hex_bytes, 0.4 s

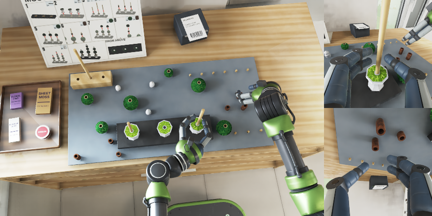R 305 977 405, -29 86 41, -83 0 -56, 34, tips 0 -26 145, 12 25 147, -12 25 147. L 119 949 281, 31 20 93, 95 1 -32, 22, tips 0 21 146, 12 -19 146, -12 -19 147. Camera 1082, -1 94 33, 100 1 0

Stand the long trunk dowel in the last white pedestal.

800800800800800800B988008008008008008008008008008068097D8800800800C73800800800800800800800800800
